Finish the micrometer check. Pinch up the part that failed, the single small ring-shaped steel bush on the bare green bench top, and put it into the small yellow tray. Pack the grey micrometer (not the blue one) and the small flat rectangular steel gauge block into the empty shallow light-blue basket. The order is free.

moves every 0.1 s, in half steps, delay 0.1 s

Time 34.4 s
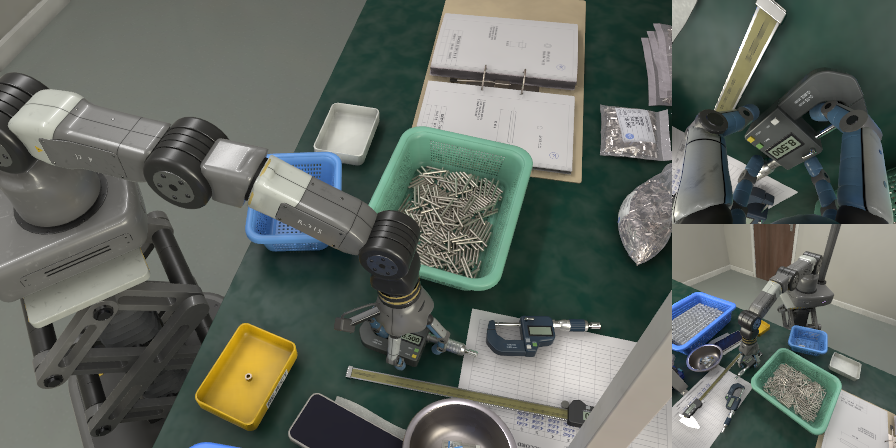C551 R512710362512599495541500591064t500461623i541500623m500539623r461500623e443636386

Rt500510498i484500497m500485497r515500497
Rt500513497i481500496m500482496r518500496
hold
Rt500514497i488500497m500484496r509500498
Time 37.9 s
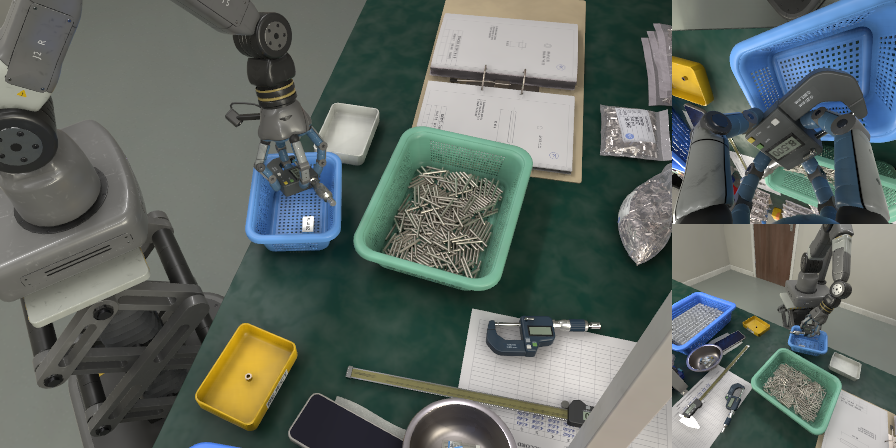C551 R468682425512591461590506542056t500464623i531500622m500533622r473500622e417581427

R483506523499508497500
R493500506500504500500
hold
hold
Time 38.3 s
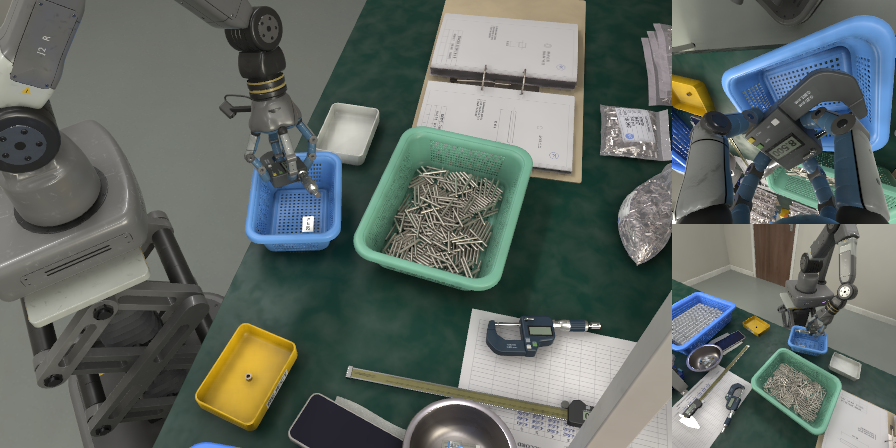C551 R465683428511591460592506539056t500464623i531500622m500533622r473500622e417582429

hold
hold
R501498498
hold
hold
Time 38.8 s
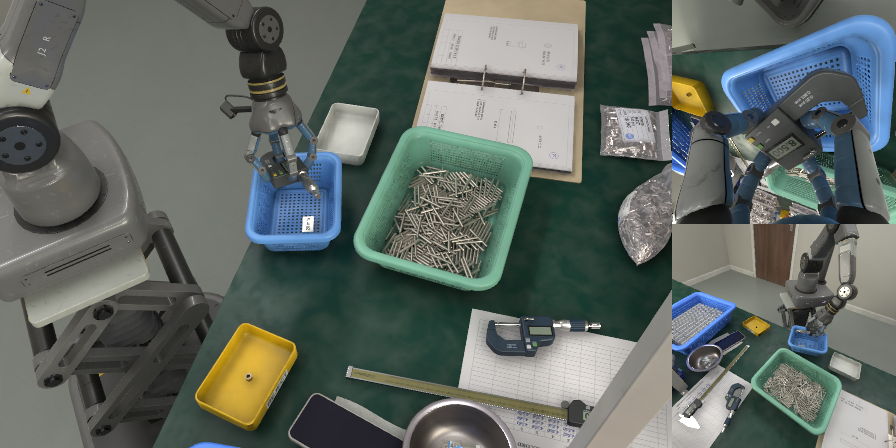C551 R466684428511591460592506539056t500464623i531500622m500533622r473500622e417582429

R499496497
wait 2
R498518499
R500542500501500498500
R500554500
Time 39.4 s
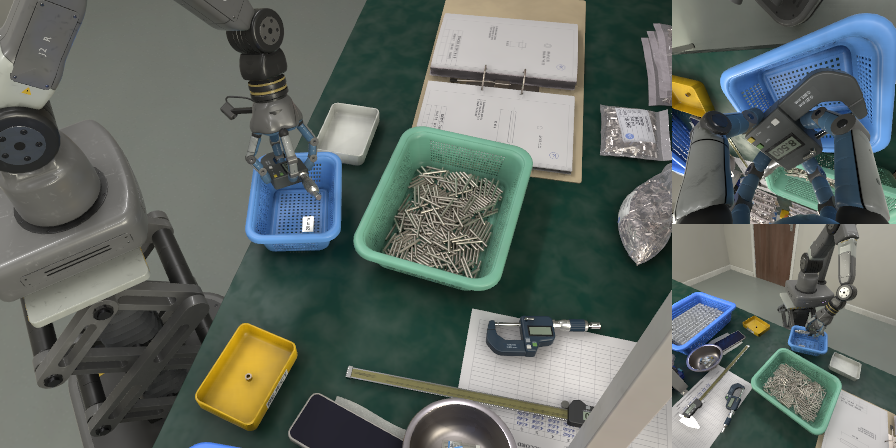C551 R466687428511591460592506539056t500464623i531500622m500533622r473500622e420584430

R498554499
R498550499
R499542497
R499532497
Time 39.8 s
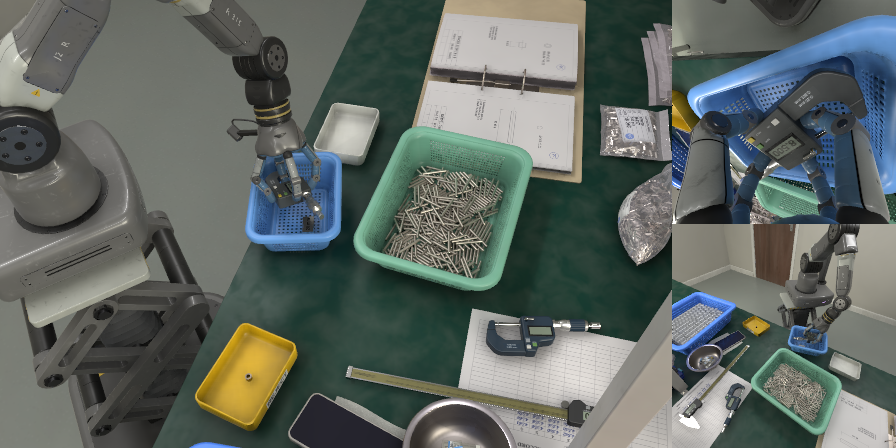C551 R466699428511591460592505539056t500464623i531500622m500533622r473500622e425591433

R498524499
R498516499
R498512499
hold
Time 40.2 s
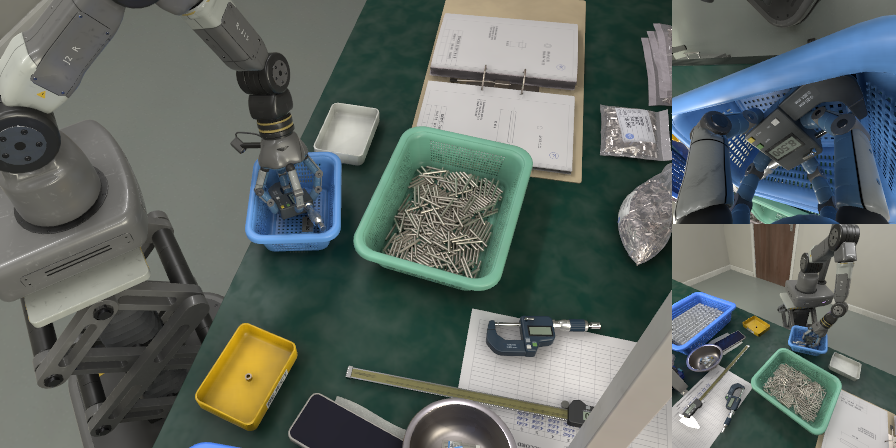C551 R466705428512591460592505539056t500464623i530500622m500533622r473500622e428594434

hold
hold
R499498497t500507498i494500498m500491498r505500498
Rt500499500i499500500m500499500r500500501
R498498499t500498500i502500500m500502500r498500500
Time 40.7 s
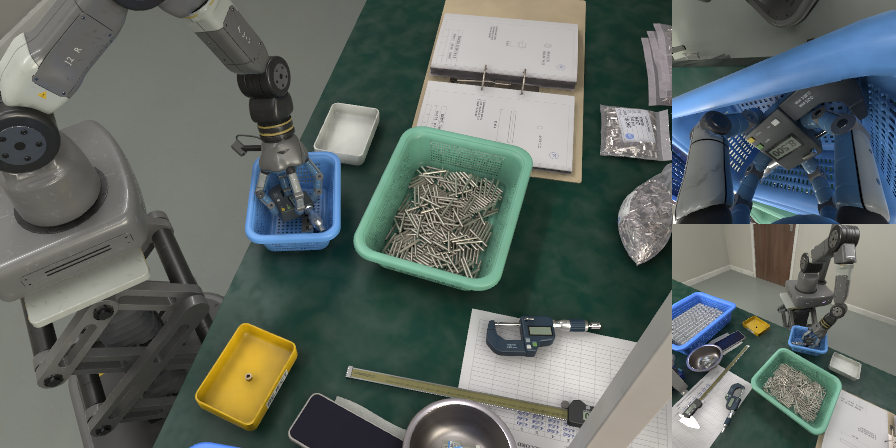C551 R466705428512591460592505539057t500463623i531500622m500534623r472500622e428594434

Rt500496500i504500500m500504500r496500500
hold
hold
Rt500498500
Rr499500500
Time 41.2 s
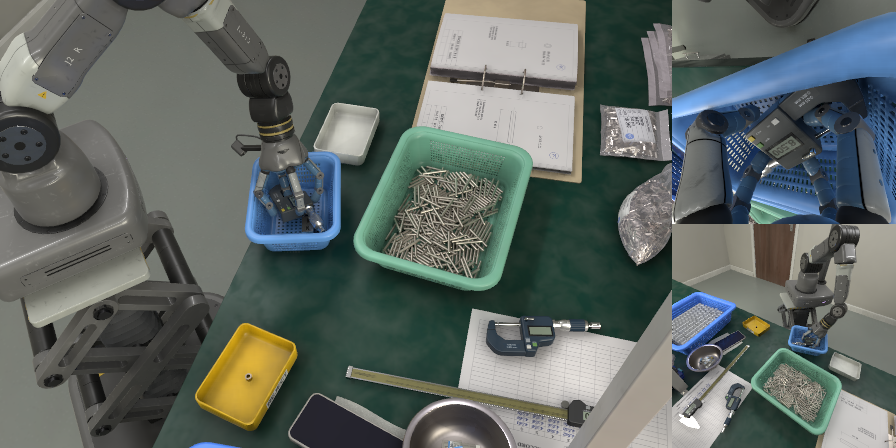C551 R466705428512591460592505539065t500459623i535500622m500538623r468500622e428594435

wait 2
R498492499
R498482504t500499500
R497470507t500501500i503500500r496500500
R497460507t500502500m500501500r494500501
R497444507502500501500i503500501
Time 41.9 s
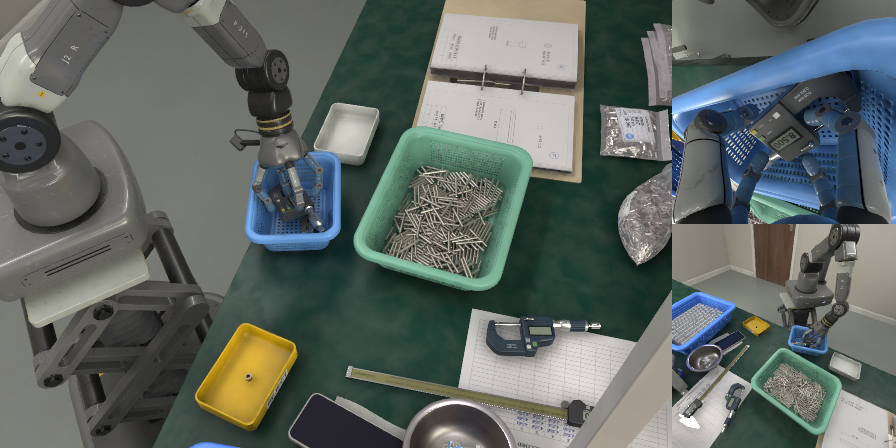C551 R466701429512591460592505539065t500459623i536500622m500538623r466500622e425591434

R497426505504500502500i502500501r496500501
R499414502510500502500
R500408500518500504500
R499416497519500507500
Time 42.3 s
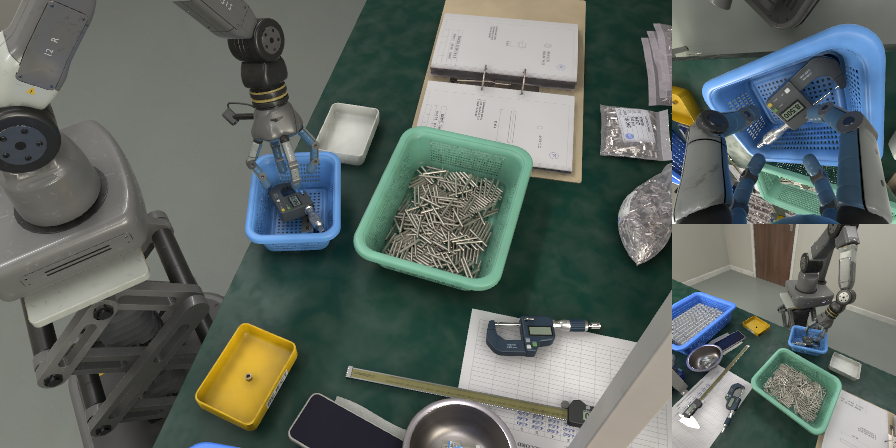C551 R465685431511593466592504539064t500461623i539500623m500538623r462500623e416580428

R500434496517500506500
R501458498512500503500
R501482498
R499496497
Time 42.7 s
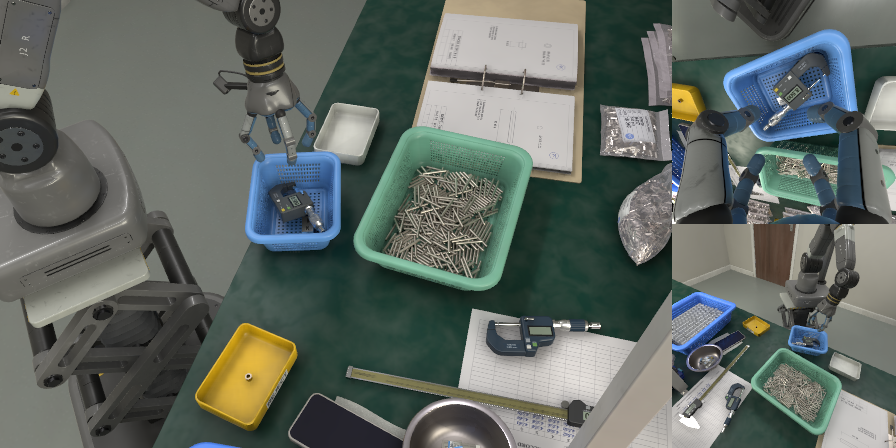C551 R465673431508597476592502540065t500461623i539500623m500539623r461500623e411576423

hold
hold
hold
hold
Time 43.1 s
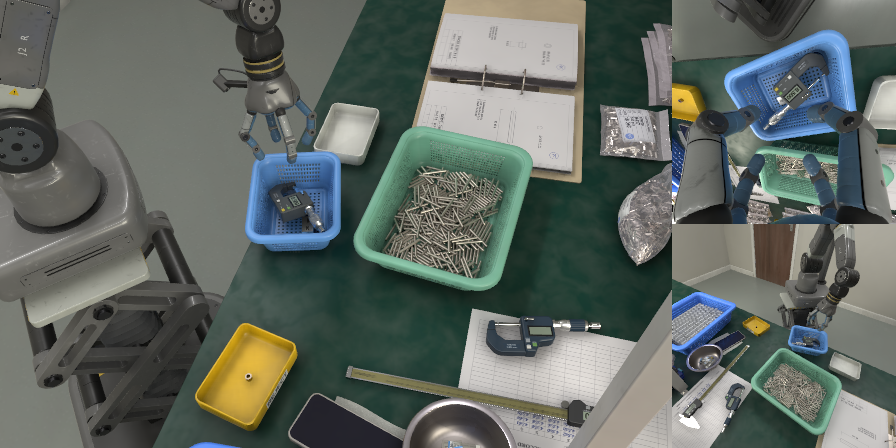C551 R465673431507597476592503540065t500461623i539500623m500539623r461500623e411576423

hold
hold
hold
hold
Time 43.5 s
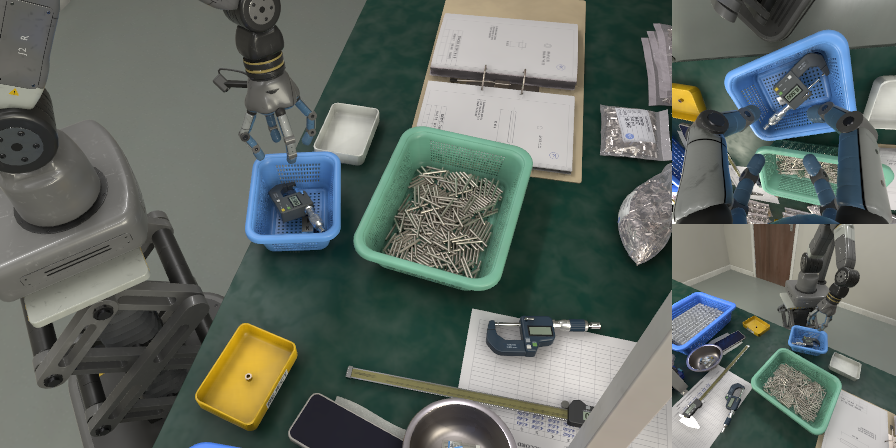C551 R465673431507597476592503540065t500461623i539500623m500539623r461500623e411576423

done
